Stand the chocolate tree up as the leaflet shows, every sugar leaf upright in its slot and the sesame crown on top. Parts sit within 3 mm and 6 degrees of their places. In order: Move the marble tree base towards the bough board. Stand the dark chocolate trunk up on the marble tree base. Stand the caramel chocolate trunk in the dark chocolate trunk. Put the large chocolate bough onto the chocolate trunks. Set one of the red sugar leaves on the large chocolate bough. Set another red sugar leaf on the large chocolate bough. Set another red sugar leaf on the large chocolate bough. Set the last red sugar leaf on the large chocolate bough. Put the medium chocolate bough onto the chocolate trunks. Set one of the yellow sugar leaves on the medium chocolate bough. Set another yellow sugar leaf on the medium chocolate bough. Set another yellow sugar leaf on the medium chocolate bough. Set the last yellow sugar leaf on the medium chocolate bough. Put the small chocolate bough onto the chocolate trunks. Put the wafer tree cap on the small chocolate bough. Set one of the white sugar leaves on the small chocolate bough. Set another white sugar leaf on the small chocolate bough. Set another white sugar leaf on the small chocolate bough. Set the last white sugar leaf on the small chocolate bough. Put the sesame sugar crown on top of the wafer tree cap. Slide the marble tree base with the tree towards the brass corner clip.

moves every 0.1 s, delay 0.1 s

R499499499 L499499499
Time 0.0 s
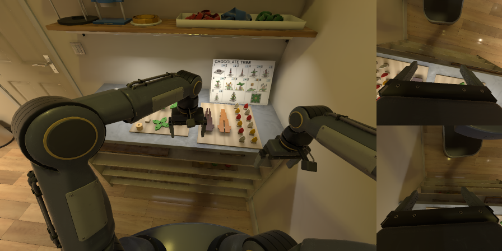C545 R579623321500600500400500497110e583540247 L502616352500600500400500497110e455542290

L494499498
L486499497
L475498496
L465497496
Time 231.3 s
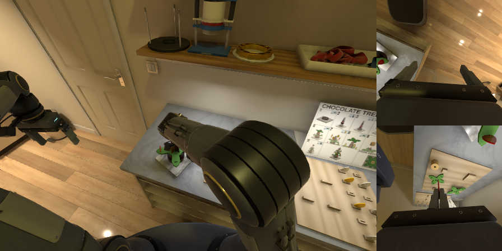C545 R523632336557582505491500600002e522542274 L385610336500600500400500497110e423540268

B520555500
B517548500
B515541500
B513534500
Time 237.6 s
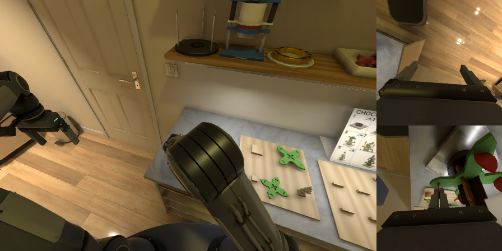C545 R524657336556582505490500600002e509551283 L385610337500600500400500497110e422540269

hold
R501500499500500500511
hold
hold
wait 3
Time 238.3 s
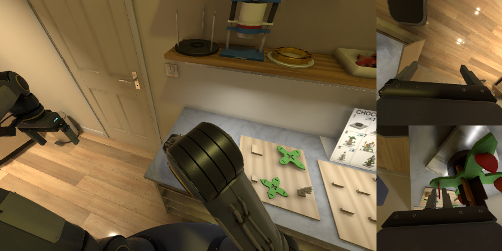C545 R523657336557582505490500600013e509551283 L385610337500600500400500497110e422540269

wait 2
R501493499
R501487499
R502479500
R503475498
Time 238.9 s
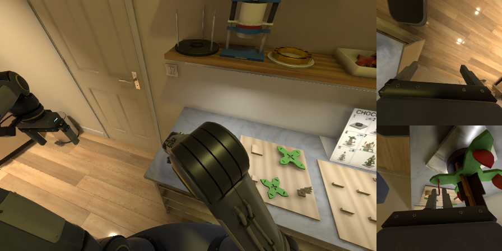C545 R524652336556582505490500600013e512549281 L385610337500600500400500497110e422540269

R507477492
R511482485
R514485479
R515488478
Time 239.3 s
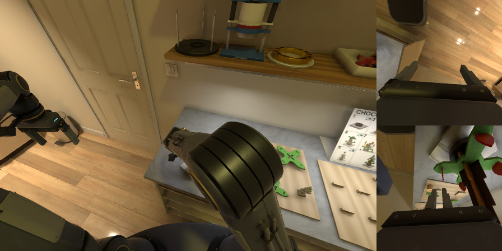C545 R527644331556582505490500599013e519543275 L385610337500600500400500497110e422540269

R512492482
R507495489
R504497494
hold
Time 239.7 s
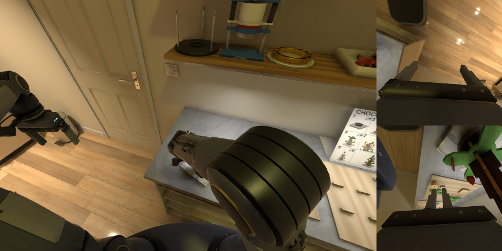C545 R530641326556582506490500599013e523540271 L385610337500600500400500497110e422540269

hold
hold
R509500500500501502500
R518500501500502505500
R530501502500502508500
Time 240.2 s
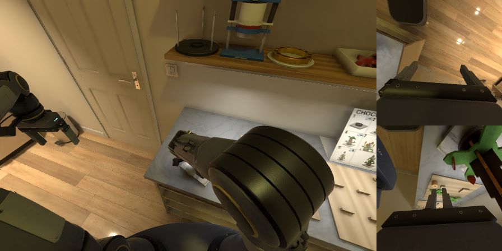C545 R533641326555583505491500600013e527539271 L385610337500600500400500497110e423540269

R538501503500503510500
R542501503500504511500
R542501504500504511500
R542501503500504511500
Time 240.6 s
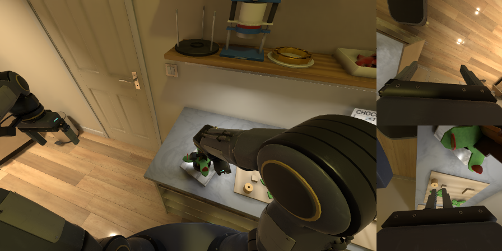C545 R546642328544590502495500600013e539536272 L385610337500600500400500497110e422540269

R543502503500504511500
R543502503500504510500
R542501504500504510500
R542500504500504511500
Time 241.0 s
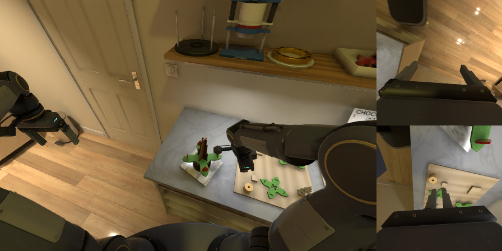C545 R566643330527596500502500600013e560535271 L384610337500600500400500497110e422540269

R542501505501504511540
R541505511502504512540
R538509516502504513540
R536510518503504514540
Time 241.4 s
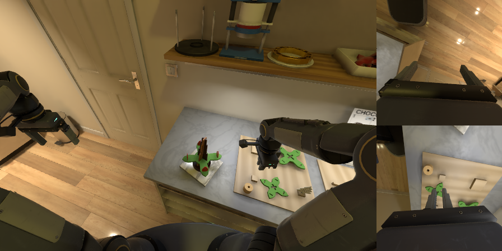C545 R581644333512599499507500600013e567536273 L384610337500600500400500497110e422540269

R536508517503504514540
R537508517503504515540
R537508519503504515536
R535509519503504514500
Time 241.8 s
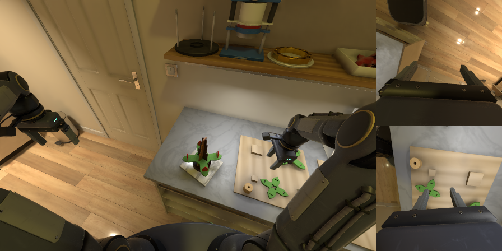C545 R597648341490600503514499599053e573541286 L384610337500600500400500497110e422540269

R535509519504504514500
R535508519504504514500
R536508518503505515500
R536508518503505515500
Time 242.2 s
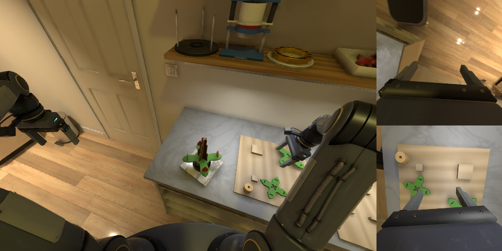C545 R612652350470595508520498598085e583552299 L384610336500600500400500497110e422540268

R537508519503505515500
R537507519503504514500
R537509518503504513500
R535516515503503509500
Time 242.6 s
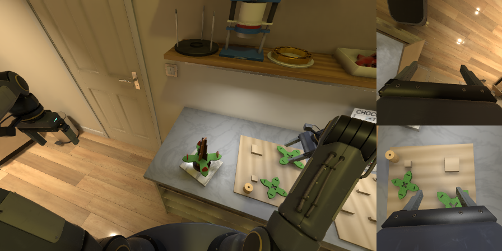C545 R627655358451586513526500596085e599570309 L384610336500600500400500497110e422540268

R530523511
R522521508
R513513505
R505506503
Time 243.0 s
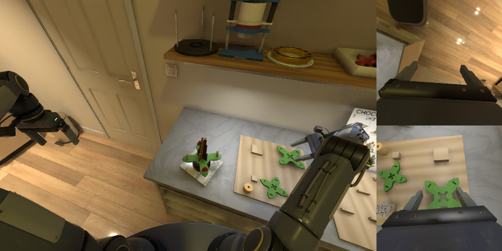C545 R640663363444581516529500596085e611592311 L384610336500600500400500497110e421540268

hold
hold
R500499499
R500499499
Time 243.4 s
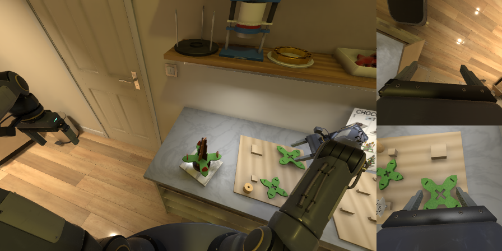C545 R641665365444581517529500596085e612595311 L384610336500600500400500497110e422540268

R500499499500500500497
R499501499500500500508
R499504500
R498505500500499500500
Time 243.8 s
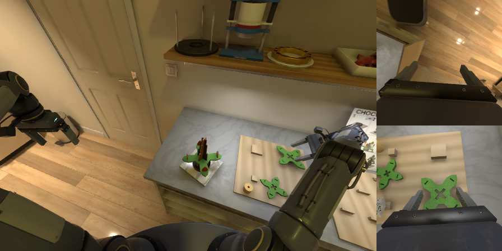C545 R641666365444581517529500596085e612596312 L384610336500600500400500497110e422540268

R499505500500499500497
R499505500
R499505500500499499500
R499505500500499499508
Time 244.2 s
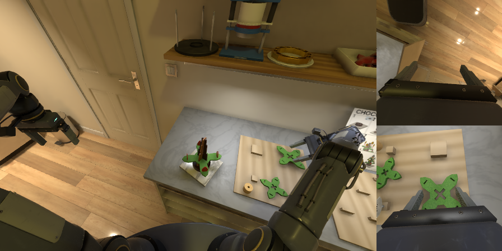C545 R641668365444581516528500596083e612597312 L384610336500600500400500497110e422540268

R500505500
R500505499
R499505499
R499505499500500500497
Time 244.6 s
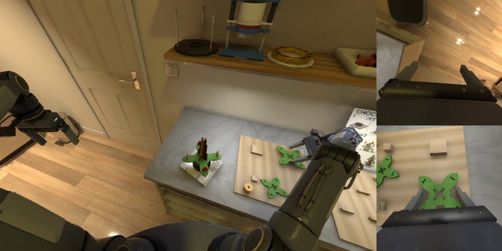C545 R641671365445582516527500596081e613599313 L384610336500600500400500497110e422540268

R500505499
R500505499
R500505499500500500496
R500504499
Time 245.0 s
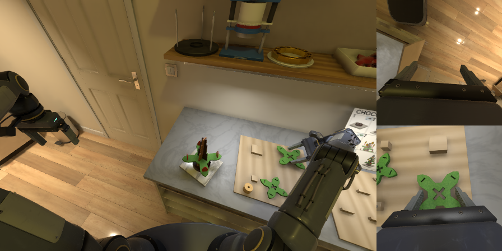C545 R641673365445582515527500596078e613601313 L384610336500600500400500497110e422540268

R499503499
R499502499
hold
hold
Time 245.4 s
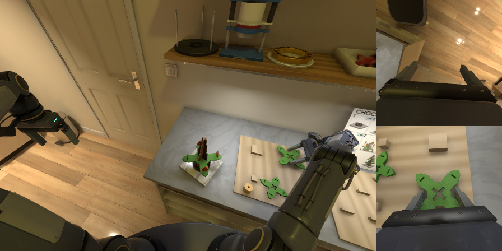C545 R641675365444582515527500596077e613602313 L384610336500600500400500497110e422540268

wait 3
R499498499
R498498499
hold
hold
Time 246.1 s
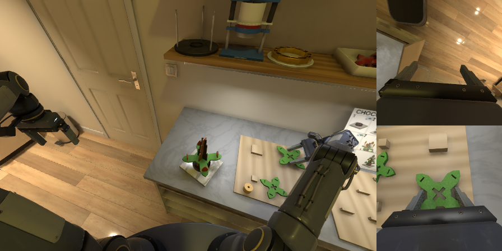C545 R641675365445582515527500596077e613601313 L384610336500600500400500497110e422540268

R499499499500500500497
R499499498
hold
R500499499500500500497
R500499499
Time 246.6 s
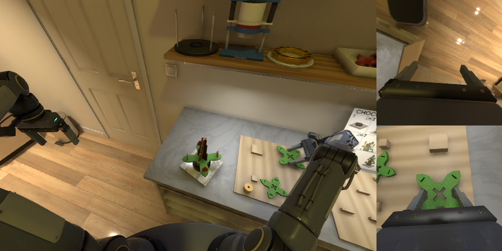C545 R641675365444582515527500596071e613601313 L384610336500600500400500497110e422540268

hold
hold
hold
R499499499500500500497
hold
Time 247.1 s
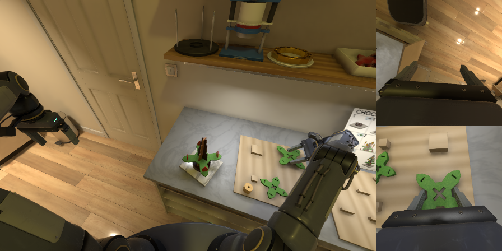C545 R641675365444582515527501596068e613601313 L384610336500600500400500497110e422540268

R499499499500500500497
hold
R499499499500500500497
hold
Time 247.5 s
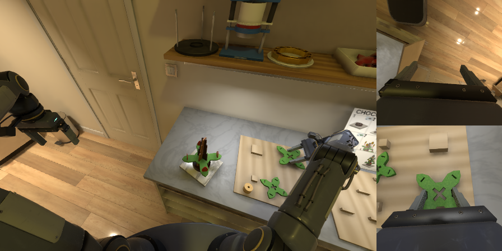C545 R641675365444582515527501596062e613601313 L384610336500600500400500497110e422540268

R500499499500500500497
hold
hold
R499499499500500500497
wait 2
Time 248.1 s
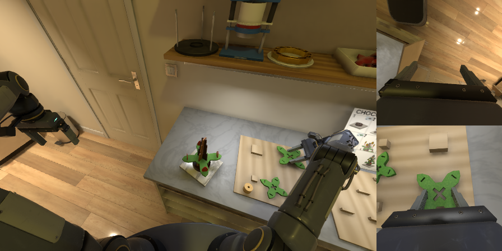C545 R641675365444582515527501596061e613602313 L384610336500600500400500497110e422540268

R499496499
R499494498501500500497
R499490498
R499487499
R500485499
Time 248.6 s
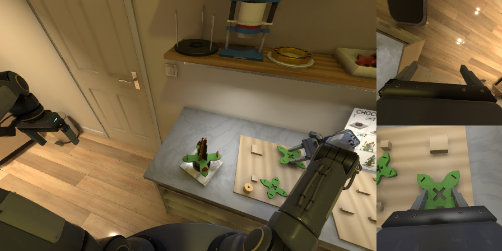C545 R641673365444582516527500596061e613600312 L384610336500600500400500497110e422540268

R500486499
R500490499
R500493499
hold
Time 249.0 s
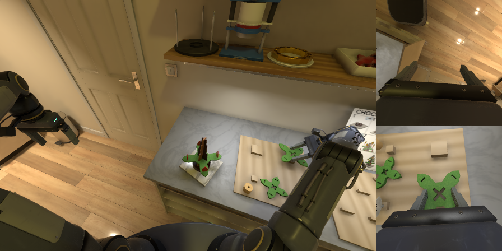C545 R641668365444582516527500596060e612597312 L384610336500600500400500497110e422540268

R499498499
hold
hold
R495495496
R489490493
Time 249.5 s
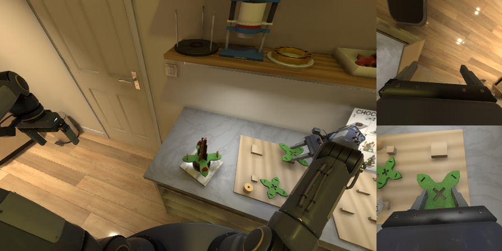C545 R641667365444582516527500596060e612595312 L384610336500600500400500497110e422540268

R481485489
R476483486
R473480485e479460496
R472480485499499500500
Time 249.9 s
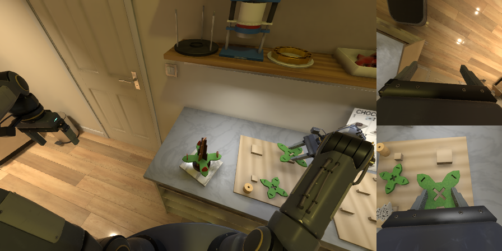C545 R632661360444582516527500596060e605579310 L384610336500600500400500497110e422540268

R470480486499498500500
R470482487500497500500
R470482489500496500500
R470483490499496500500
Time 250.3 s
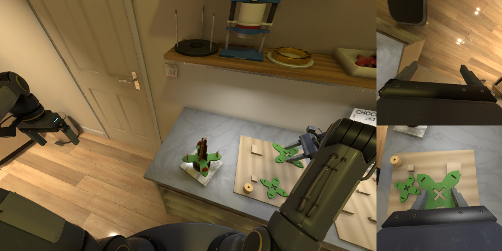C545 R620654355444582514524500597060e597565306 L384610336500600500400500497110e422540268

R470484490499496500500
R470484488500496500500
R469483487500496500500
R469482487500496501500
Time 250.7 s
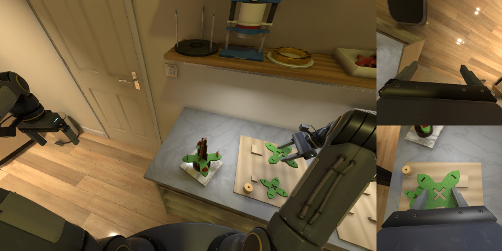C545 R607647350444582510519500598060e590555299 L384610336500600500400500497110e422540268

R471482488500497501500
R471483488500497500500
R470483491499496500500
R469483495499496500500
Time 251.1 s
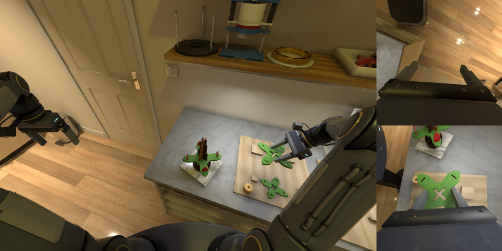C545 R594640346443582508514501599060e585548291 L384610336500600500400500497110e422540269

R469482499500496500500
R467481500500496501500
R468481501500497501500
R470482501500497500500
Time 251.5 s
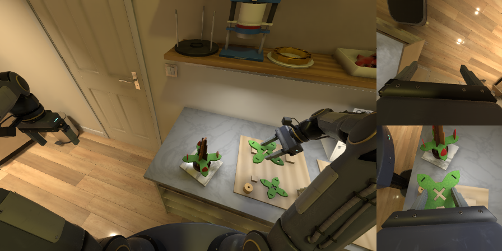C545 R581633345443582504508501600060e581543284 L384610337500600500400500497110e422540269

R470482500500497500500
R469482500500497500500
R468482501500496500500
R469483501500496500500
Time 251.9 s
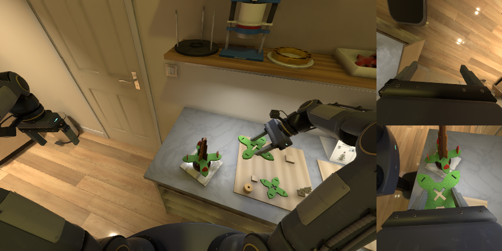C545 R569626346443582502505501600060e579541280 L384610337500600500400500497110e422540269

R469483502500497501500
R469484502500497501500
R469488504500497500500
R468493506500497500500
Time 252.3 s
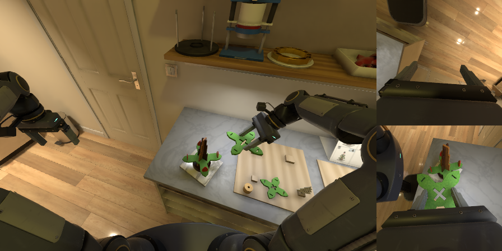C545 R554619347443582498499501600060e577540277 L384610337500600500400500497110e422540269

R466497507500497501500
R466500508500498501500
R464500508500498500500
R465499508500498500500
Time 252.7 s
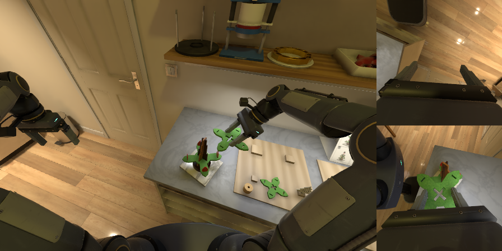C545 R540618351443582496495502600060e573540281 L384610337500600500400500497110e422540269

R465499507500498501500
R466499506501498501500
R466500506501498500500
R470502506500498500500
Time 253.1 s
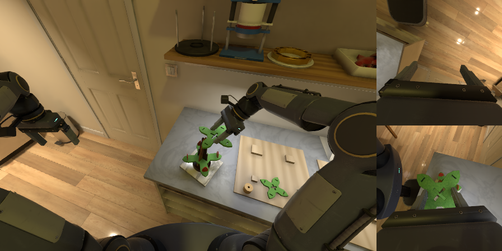C545 R525618354443582494492502600060e568540286 L384610336500600500400500497110e422540268

R482506503
R494509500
R501506499
hold
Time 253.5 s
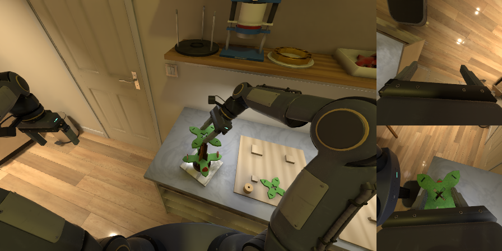C545 R518621355443582493490502600060e566541289 L385610336500600500400500497110e422540268

hold
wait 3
R502500499
hold
hold
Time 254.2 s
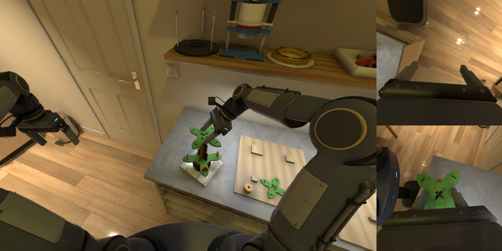C545 R518622356443582493490502600060e566541289 L384610336500600500400500497110e422540268

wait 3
R501500498
R501501497
R501501498
R501500498
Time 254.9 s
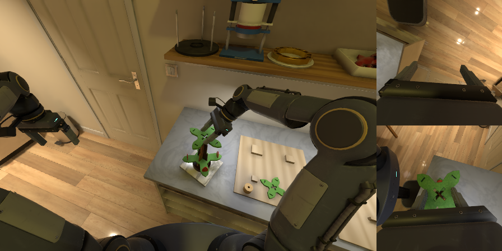C545 R519622355443582493490502600060e566541289 L384610336500600500400500497110e422540268

R500500498
hold
hold
R501499499
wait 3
R501500499
L501500499
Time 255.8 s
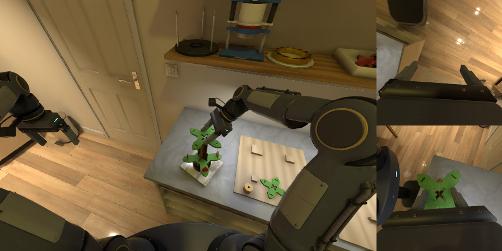C545 R518622355443582493490502600060e566541289 L384610336500600500400500497110e422540268

R501501499 L501501499
Re497502499 Le500504501
R500501499 L500501499
L500501499
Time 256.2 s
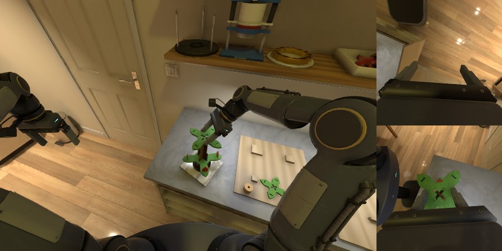C545 R519622355443582493490502600060e566541289 L385610336500600500400500497110e422541268

R501501499 L501501498
R501502499e500503499 L501502498e500504500
R501502499 L501502499
R501502499 L500502499
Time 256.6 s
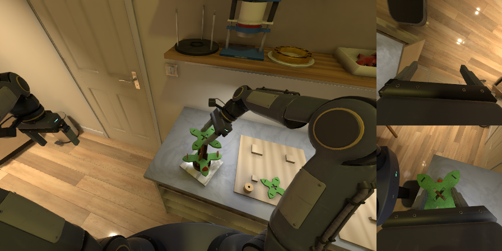C545 R518622355443582493491502600060e566541289 L384610336500600500400500497110e422541268

R501502499e500503500 L501502499e500504501
R500503498 L501503499
R500503499e500505499 L501502499e500505501
R501503499 L500502499
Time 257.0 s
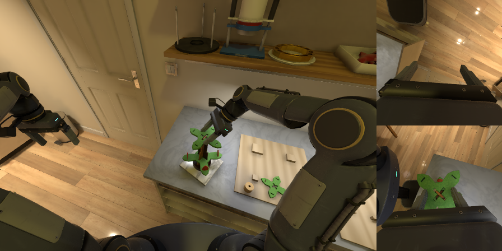C545 R519622355443582493491502600060e566541289 L385610336500600500400500497110e422540268

R501503499e500505500 L501503499e500505501
R501503499 L501504499
R501504499e500505499 L501504499e500506501
R501504499 L500504498
